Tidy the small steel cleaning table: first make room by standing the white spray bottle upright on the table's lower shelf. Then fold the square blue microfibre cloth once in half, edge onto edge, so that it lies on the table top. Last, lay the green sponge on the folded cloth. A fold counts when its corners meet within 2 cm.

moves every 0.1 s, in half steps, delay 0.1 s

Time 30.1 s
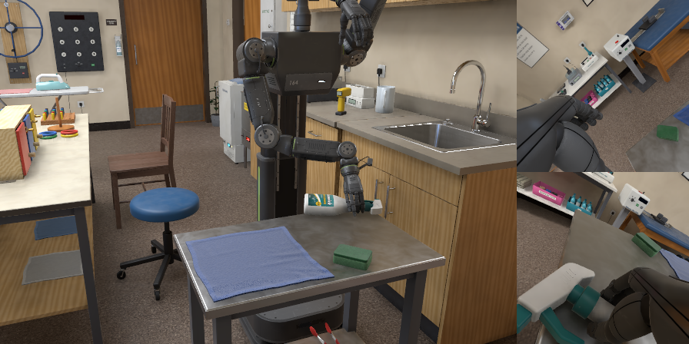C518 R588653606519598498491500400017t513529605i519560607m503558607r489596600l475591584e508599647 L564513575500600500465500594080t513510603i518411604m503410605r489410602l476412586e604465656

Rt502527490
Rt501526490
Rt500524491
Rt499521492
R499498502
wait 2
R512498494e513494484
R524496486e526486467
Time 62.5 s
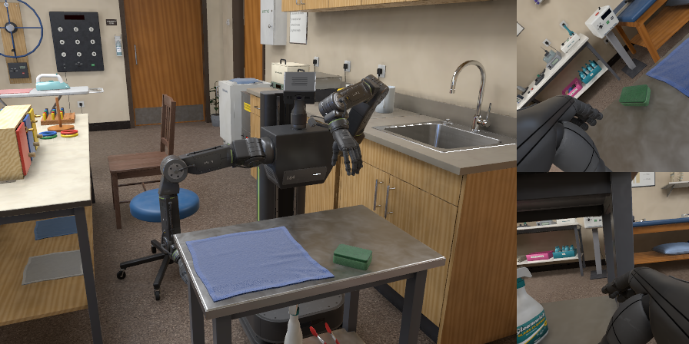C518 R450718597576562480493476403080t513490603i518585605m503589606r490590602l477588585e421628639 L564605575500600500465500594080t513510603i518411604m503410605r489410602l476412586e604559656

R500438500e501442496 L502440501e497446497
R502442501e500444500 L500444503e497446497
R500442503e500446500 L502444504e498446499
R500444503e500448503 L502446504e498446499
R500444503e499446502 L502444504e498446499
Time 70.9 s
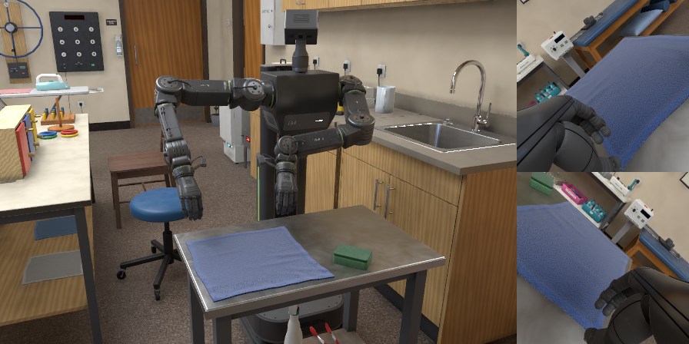C518 R451639555504600501539500408024t513521605i518558605m503558606r490558602l477560592e421559638 L516642574487599499489500599024t513479604i518442605m503442605r490441602l477440592e589589629

R500558462 L508536483e486526511
R502538481497504503500 L506522492
hold
hold
hold
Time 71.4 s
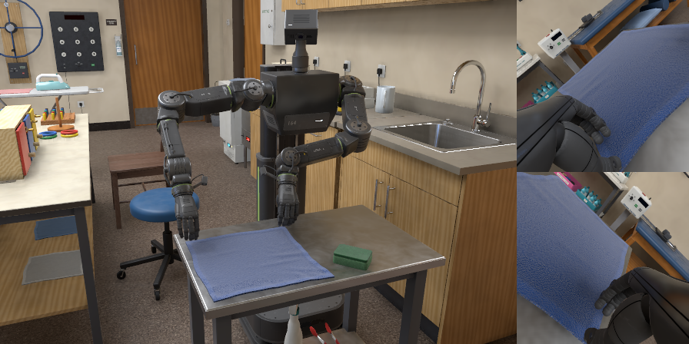C518 R450650547500600501535501406024t513521605i518558605m503558606r490558602l477560592e424569631 L517649570486599498490500599024t513479604i518442605m503442605r490441602l477440592e587594632

hold
hold
hold
L502496504
hold
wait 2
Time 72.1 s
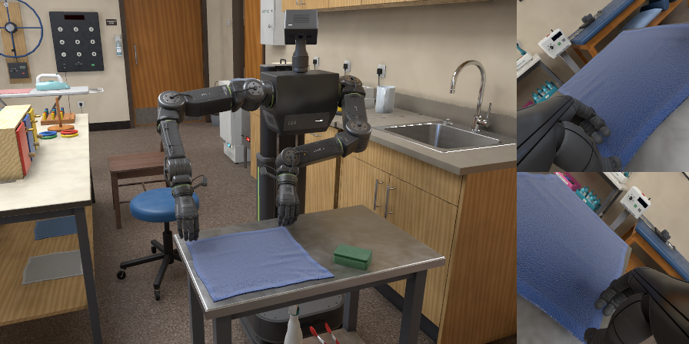C518 R450650546500600500534500406024t513521605i518558605m503558606r490558602l477560592e424569631 L517649571486599498490500599024t513479604i518442605m503442605r490441602l477440592e587594632

R503500503 L502500501
R504510501 L503510497502498501500
R507520498500498500500 L502522494
R506526499 L502528494
R504526501 L501528498
R503520503 L500522500
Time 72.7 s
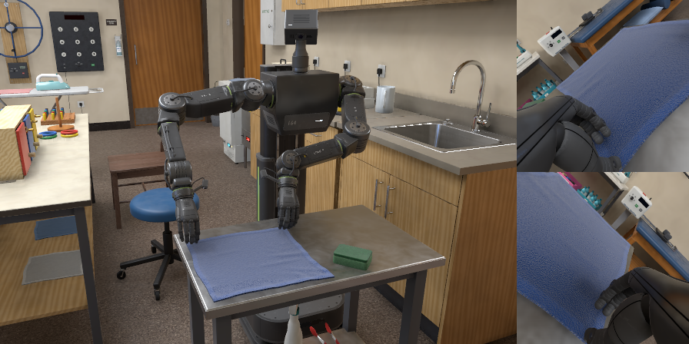C518 R450652546500600500535500406024t513521605i518558605m503558606r490558602l477560592e425571630 L517652570486599499489499599024t513479604i518442605m503442605r490441602l477440592e586596632

R503514503 L500514503
R503508503 L500508503
hold
hold
Lm500499501
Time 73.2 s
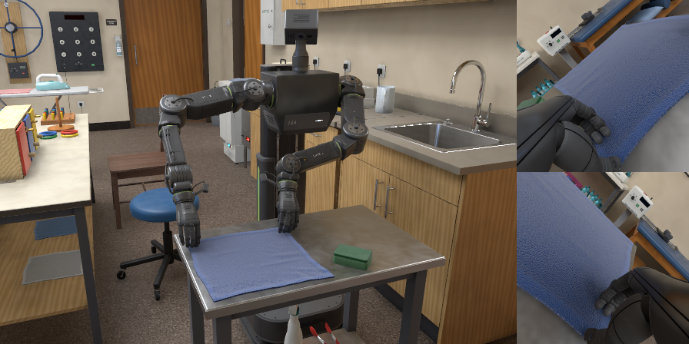C518 R451655546500600500535500406024t513521605i518557605m503558605r490558602l477560592e426573629 L517655569486599498489500599024t513479604i518442605m503442605r490441602l477440592e584597633

Ri500501500
hold
R500506503m501501500
hold
Lt500501500
Rt500499500
Rt500505500i500496500m500496500r500496500l500495500 Lt500496500i500504500m500504501r500505500l500505500
L500504503
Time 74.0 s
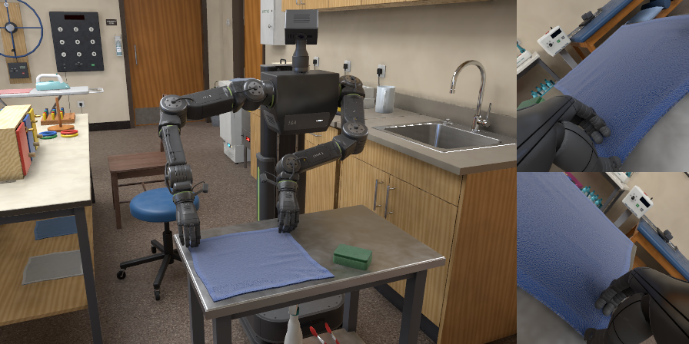C518 R451655546500600500535500406024t513521604i518558605m504558605r490558602l477560592e426573629 L517655569486599498489500599024t513479604i518442605m504442605r490442602l477440592e584597633

Ri500495500m499496500r500496500l500495500 Lt500496500i500504500r500505500l500505500
R503504503t500505500i500495500m499496500r500496500l500495500 L500504503t500496500i500505500m500504500r500505500l500505500
Rt500505500i500495500m500496501r500496500l500495500 Lt500496500m500504500r500505500l500505500
Rt500505500i500495500m500496501r500496500l500495500 Lt500496500i500505500m500504501r500505500l500505500
Rt500506500i500495500m500495500r500496500l500495500 Lt500496500i500505500m500503501r500505500l500505500
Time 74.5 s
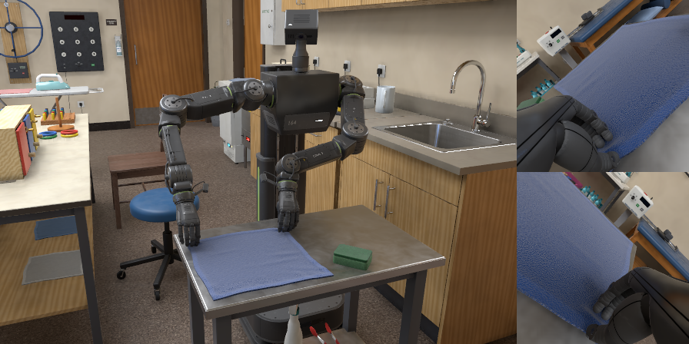C518 R451655546500600500535500406012t512526605i518551605m503551605r490551602l477552592e426573629 L517655569486599498489500599012t513473604i518449605m504449604r490450602l477448592e584597633

R500504503t500506500i500494500m500495500r500496500l500495500 Lt500496500i500505500m500503501r500506500l500505500
Rt500507500i500494500m500495500r500496500l500495500 Lt500495500i500505500m500504501r500506500l500505500
Rt500507499i500494499m500495500r500496500l500494500 Lt499495500i500506500m500504501r500506500l500505500
Rt500508499i500493498m500495500r500496500l500494500 Lt499494499i500506499m500504500r500506500l500505500
R500504503t500504499i500493498m500494500r500496500 Lt499493499i500507498m499500500r500505499l500505500
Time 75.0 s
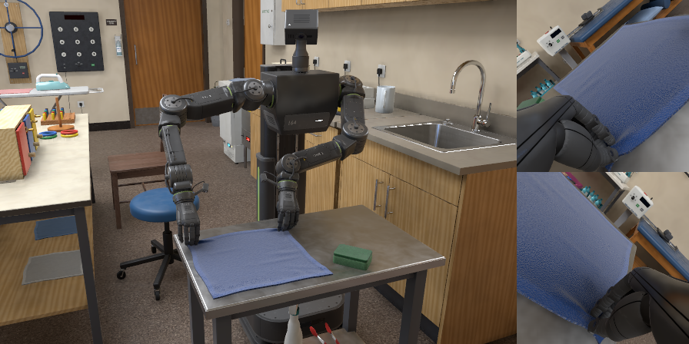C518 R451655546500600500535500406001t512531606i518545606m503545606r490545602l477543592e426573629 L517654569486599498489500599002t513470605i518455606m504455605r489458603l476456592e584597633

Ri500496499m500494499r500496500 L500504503t500490497i499506498m500502499
Rt501514496i499494498m500496498r500495500 Lt502475489i498514494m500506497
Rt503530487i498487494m501493495 Lt504463478i497521489m501510495
Rt506542476i497479489m501490493 Lt506459474i498524487m501510495
Rt507544472i498477487m501488493 Lt506460474
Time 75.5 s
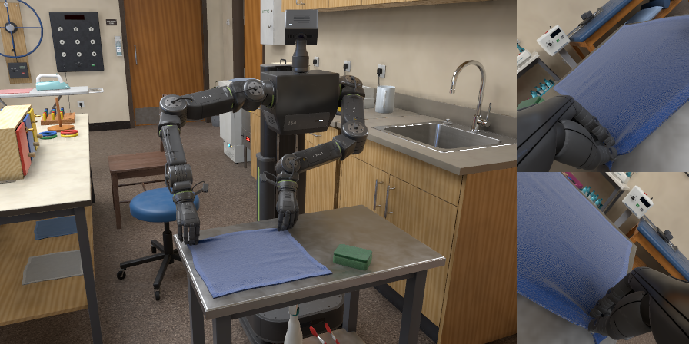C518 R451655546500600500535500406000t512532606i518544606m503543606r490539602l477540592e425573629 L517655570486599499489500599000t513468605i518456606m504457604r489461602l476460592e584597633

Rm500488493
Ri497477488
hold
hold
hold
R502492504 L500492503
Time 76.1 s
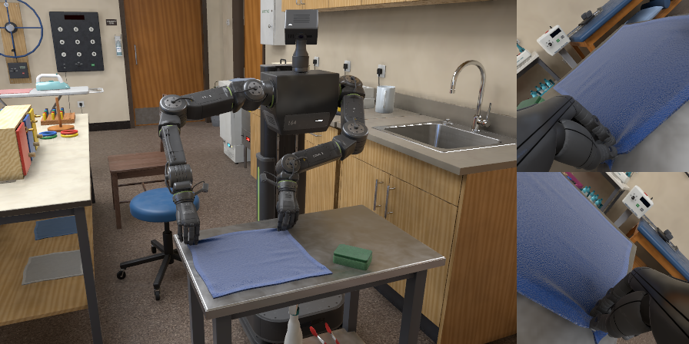C518 R451655546500600500535500406000t512534605i518544606m502543605r490538602l477540592e425573629 L517655570486599499489500599000t514467605i518456606m505457604r489461602l476460592e584597633

R501482506 L502482504e502504501
R501470506 L501472506e505506504
R499462507 L499464507e504504501
R501462508 L501464508498500499500
R501470508 L502470507
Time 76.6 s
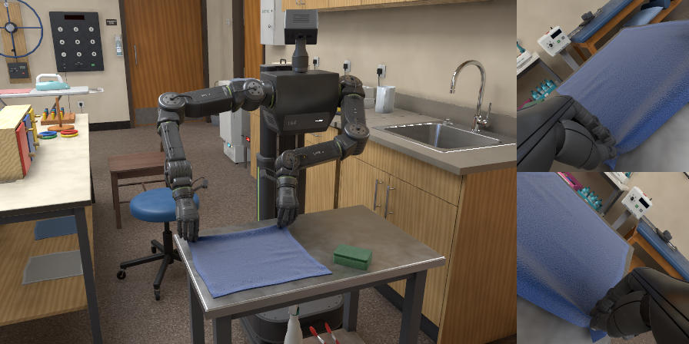C518 R451651546500600500535500406000t512535605i518544606m502543605r490538602l477540592e425570630 L516651570486599499489499599000t513467605i518456606m505457604r489462602l476460592e585597633

Ri497476487 L502482504
R500490503 L500490503
hold
hold
hold
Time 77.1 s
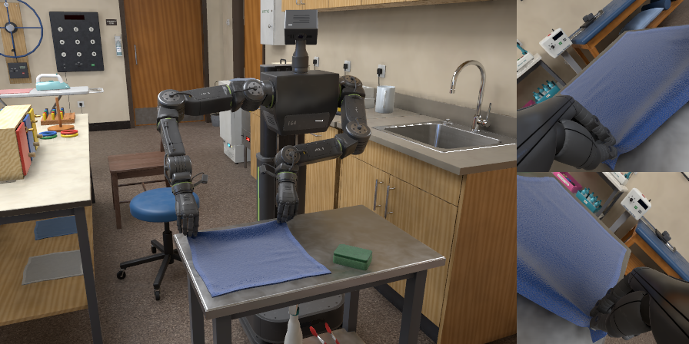C518 R450648547500600500535500406000t512535605i518544606m502543605r490538602l477540592e424568631 L516648570487599498489500599000t513467605i518456606m505457604r489462602l476460592e586597633

R503498503
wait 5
R502498504
hold
hold
hold
R499494517 L499496517
R498490532 L498492532
R494486552 L494488552
R494484565 L494484565
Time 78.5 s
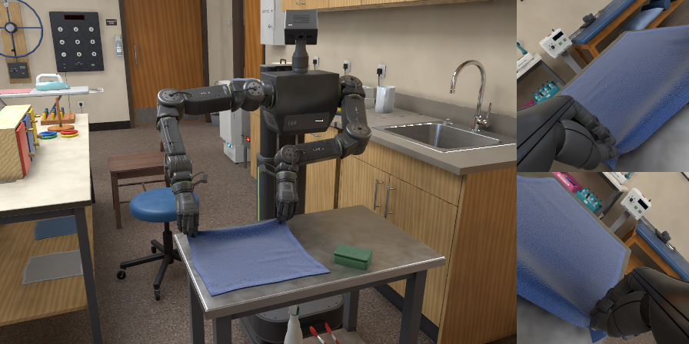C518 R450647549500600500535500406000t512535605i518544606m502543605r490538602l477540592e423567633 L516647572487599498489500599000t513467605i518456606m505457604r489462602l476460592e587597633

R495484573 L495484573
R498486576 L498486576500500503500e523506503
R502488577t506541473 L498488578e525480492
R504490578 L502490577e523450478
R508492579 L504492578e521430471
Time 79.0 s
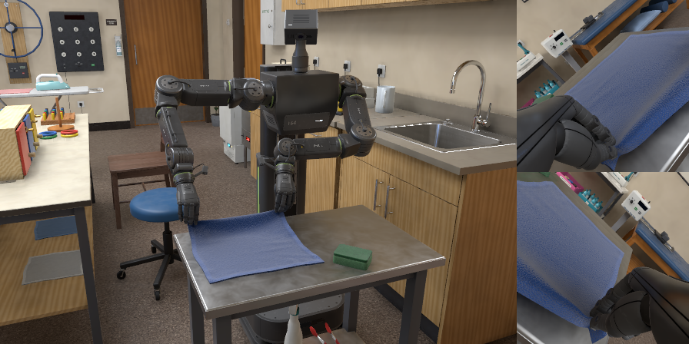C518 R449645562500600500535500406000t512535605i518544606m502543605r490538602l477540592e421556640 L515645585486599498489501599000t513467605i518456606m505457604r489462602l476460592e592598634

R511494578 L510496577e512422469
R512496574 L512496571e506424474
R513496567 L512496564e499432479
R510496554 L508496553e494446485
R509498543 L507498542e490460490
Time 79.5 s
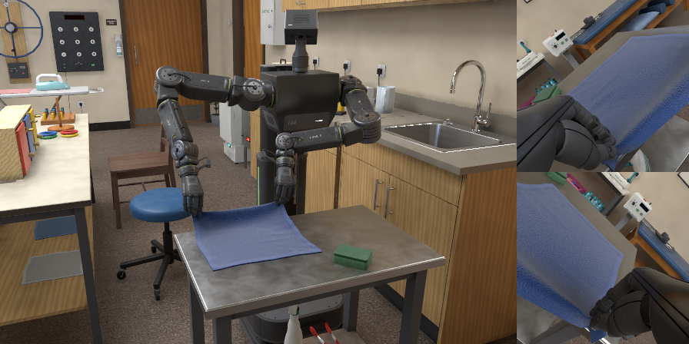C518 R450643576500600500535500406000t512535605i518544606m502543605r490538602l477540592e419550648 L516643600485599498489501599000t513467605i518456606m505457604r489462602l476460592e595585628

R504498527 L504498527501500498500e492474494
R503500515
hold
hold
hold
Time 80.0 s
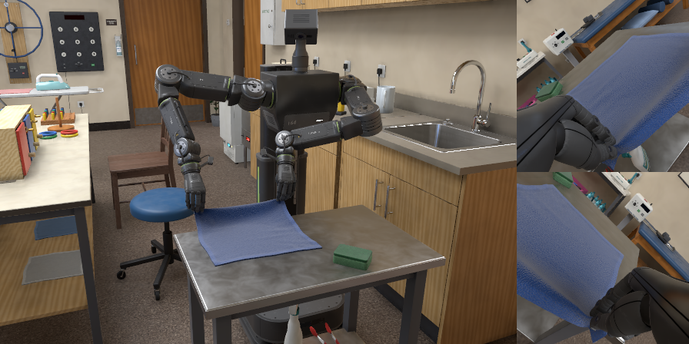C518 R451643581500600500535500406000t512535605i518544606m502543605r490538602l477540592e418549652 L517643605486599498489500599000t513467605i518456606m505457604r489462602l476460592e594579627

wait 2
R506482487 L509482486
R514466467 L516466467e520496501
R524450442 L525450440e536502503
R532444423 L533444421e539510506
R537454407498502499500 L540456403e530504504
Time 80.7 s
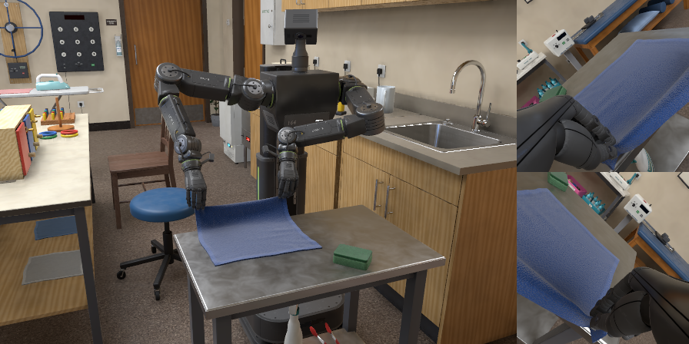C518 R453638576500600500535500406000t512535605i518544606m502543605r490538602l477540592e419547650 L519638599486599498489500599000t513467605i518456606m505457604r489462602l476460592e597579627

R540470396 L541472392e523514506
R541492392 L542496388e512524507
R541510389 L544514386
R540526391 L544528386498500499500e489534507
R540536391 L542536388e477538507
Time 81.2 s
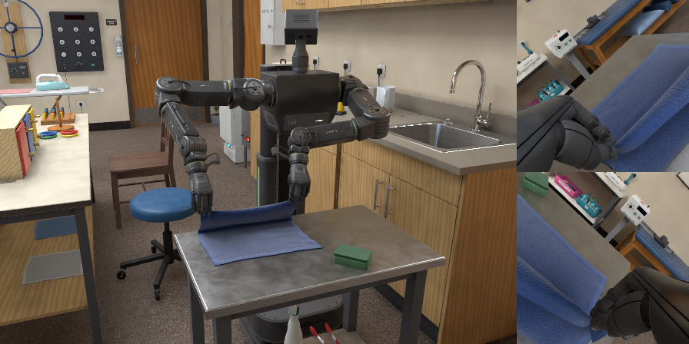C518 R461635554501600500535500406000t512535605i518544606m502543605r490538602l477540592e421558638 L527635577486599499489499599000t513467605i518456606m505457604r489462602l476460592e602582628

R540548396 L541548392e468534508
R539554401 L541556399
R536558411 L537558409
R532554423 L535556422
R525548440 L526548439
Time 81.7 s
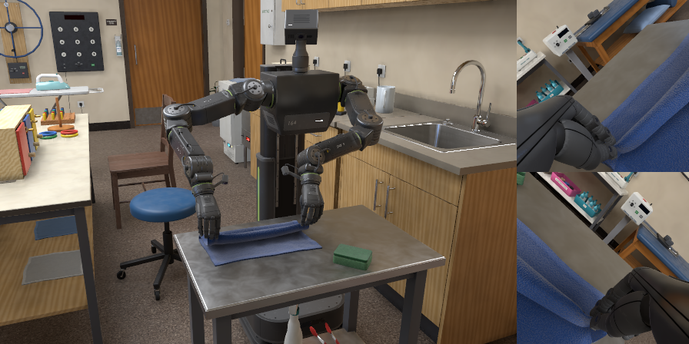C518 R468645533501600501534500406000t512535605i518544606m502543605r490538602l477540592e430578622 L534645555486599499489499599000t513467605i518456606m505457604r489462602l476460592e596588629

R519538454 L521538455
R511524473 L513524474
R507510488 L507512488
hold
hold
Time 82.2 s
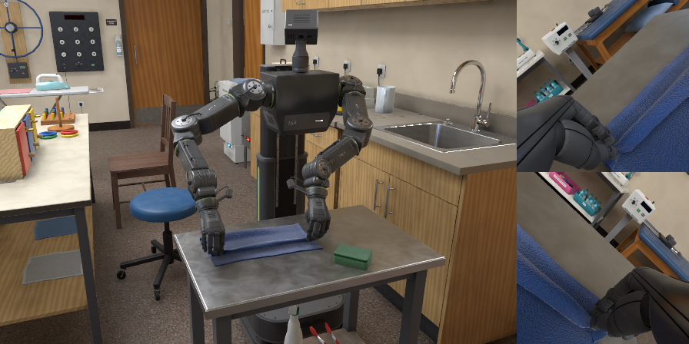C518 R471652526501600500534500406000t512535605i518544606m502543605r490538602l477540592e439587615 L538652547486599499489500599000t513467605i518456606m505457604r489462602l476460592e587590630

R502498501499500502500
hold
hold
hold
R502498501 L503496497
R503498500500498500500 L503496493
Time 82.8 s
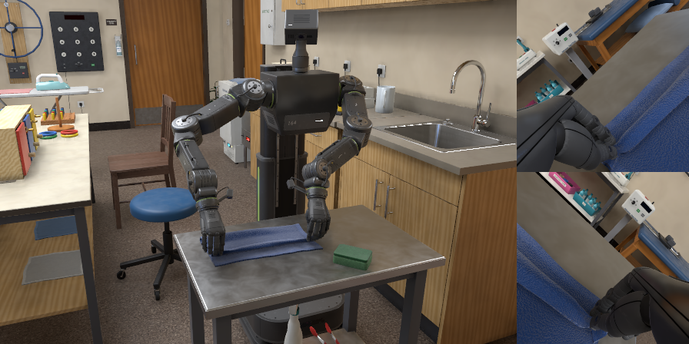C518 R471652525500600500534500406000t512535605i518544606m502543605r490538602l477540592e439587615 L538652547486599498489500599000t513467605i518456606m505457604r489462602l476460592e586590630

hold
hold
hold
L503498503
hold
hold
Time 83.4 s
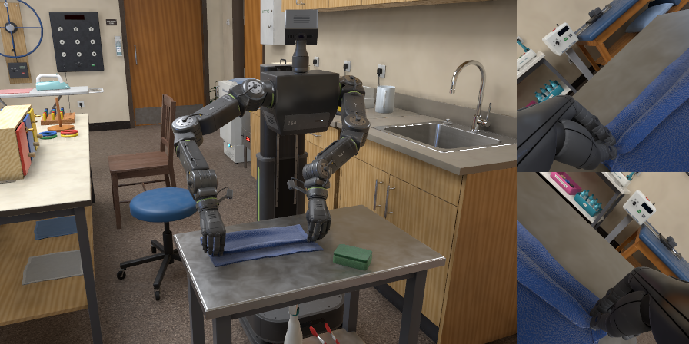C518 R471652525500600500535500406000t512535605i518544606m502543605r490538602l477540592e440587615 L538652546486599498489500599000t513467605i518456606m505457604r489462602l476460592e585590630

hold
Rt506537478i498480490m502491495r499502501l499501500 Lt504465478i497521489m499507496r500498501l500498500
Rt503517491i499496497m501502498r499510501l498508501 Lt502483491i499506496m499497499r499490501l498491501
Rt500492499i500511499m501514500r499518501l498517501 Lt500506499i499490499m498487501r499482501l499482501
Rt500482500i500516499m501517500r500517500l501522500 Lt499516500i499484500m499483501r499480501l500482500
Rt500479500i499515499m501515500r501510499l502515499 Lt499519501i499484499m499484501r501489499
Rt500486500i500509500m500507500r501508499l502506499 Lt499513501i500491500m500493501r501493499l501493499
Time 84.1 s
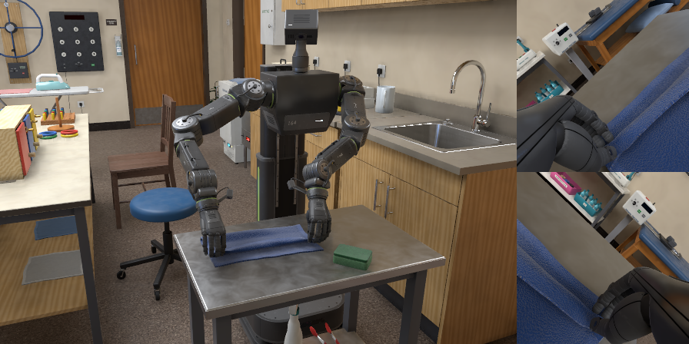C518 R471652525500600500535500406012t512530604i518553605m503555605r489554603l475556593e440587615 L538652545486599498489500599012t513471604i518447605m503446605r488445603l475445593e584590630

Rt500496500i500502500m500502500l501502499 Lt500504500i500498500m500498500r501497499l501496499
Rr500503500 Lm500501500l501497500
Lt500499500
hold
hold
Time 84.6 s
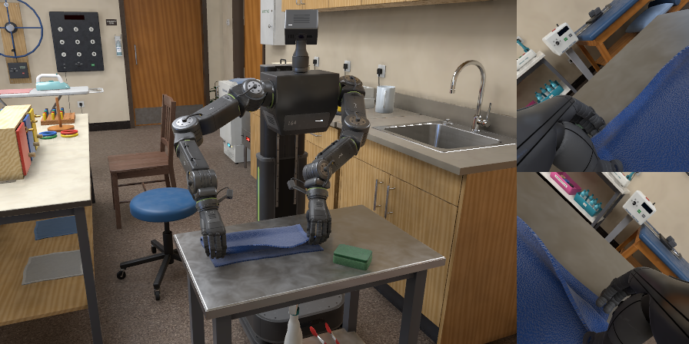C518 R471652525500600500535500406031t512517604i518561605m503561605r489561602l477563592e440587615 L538652545486599498489500599032t513483604i518439605m503439605r490438602l477437592e584590630

hold
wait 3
R499490486 L515490494
R493480471 L530480486502500501500
R486458457 L544458484
R480438458 L548440488
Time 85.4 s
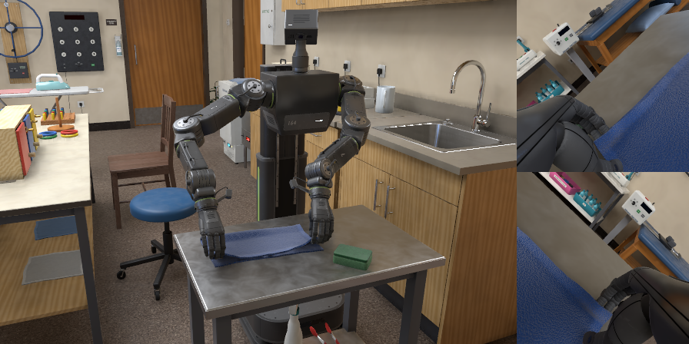C518 R470650522500600500535500406031t512517605i518561605m504561605r489561602l477563592e441588614 L540650544486599499489500599031t513483604i518439605m503439605r490438602l477436592e585589630

R477426471 L542426498
R479424485500502500500 L532424508e556466491
R480434496 L521434512e545470495
R484446500 L516448513e532472495
R490466502 L508466509
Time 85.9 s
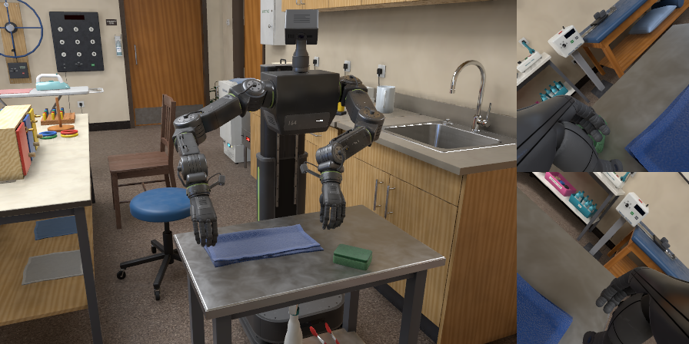C518 R466637517500600500535500406031t512517605i518561605m504561605r489561602l477563592e442584611 L547637543486599499489500599031t513483604i518439605m503439605r490438602l477436592e596584628

L505482507
hold
hold
hold
R529496503500504497500t500497500i500503500m500503500r500503500l500503500 L516494518t500503500i500497500m500497500r500497500l500497500
R559496504499510494500t500492500i500509500m500508500r500509500l500506500 L535490536500500497500t500508500i500492500m500492500r500492500l500494500
